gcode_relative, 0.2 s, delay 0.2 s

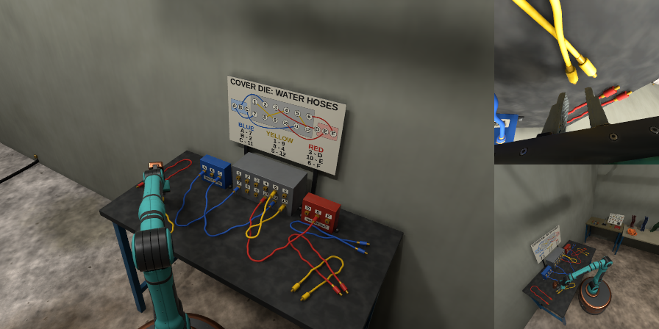R 581 247 63, 53 23 -82, -39 92 0, 27. Base. Camera -718 -495 1220, 80 19 -57, 22 -97 0

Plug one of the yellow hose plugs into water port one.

G91 G1 X0.2 Y0.0 Z-16.1 A-0.1 B0.2 C-0.4 S26.5
